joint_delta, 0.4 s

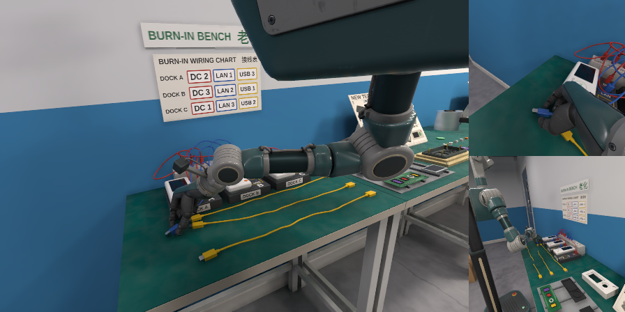R joints 7 27 -44 106 5 -50 67, 454 10 16, 5 46 -89, 100 -9 2, 12, tips 15 28 125, 15 66 126, 7 44 74, -10 40 66, -22 39 59. Torso joints 775. Base. Camera -6 211 345, 70 -64 -31, -69 -72 -7

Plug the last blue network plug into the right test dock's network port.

R500498499496498501500488t500506500i500494500m500500500r500500500l500500499 B500500500
